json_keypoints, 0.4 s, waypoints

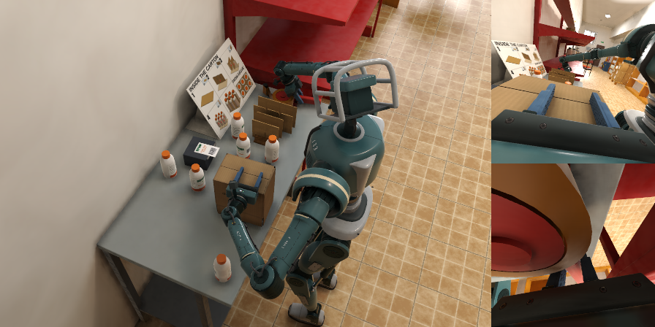R 344 -580 884, -54 -8 -84, 14 -99 0, 25. L 333 112 1107, 5 -100 -1, -100 -5 0, 66. Base. Camera -60 1055 2432, 25 -57 -78, -92 -39 -1
{"right": {"points": [409.0, -571.0, 984.9, 341.3, -557.9, 884.2, 347.4, -602.0, 884.2]}, "left": {"points": [327.0, 232.1, 1108.4, 290.1, 110.1, 1106.6, 375.9, 114.5, 1106.7]}, "base": [0.0, 0.0, 0.000]}

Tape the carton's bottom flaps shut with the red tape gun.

{"right": {"points": [409.1, -570.8, 990.9, 343.0, -569.7, 890.2, 345.8, -589.9, 890.3]}, "left": {"points": [327.5, 232.4, 1106.8, 290.7, 110.4, 1104.5, 376.7, 114.8, 1104.7]}, "base": [0.0, -0.2, 0.000]}
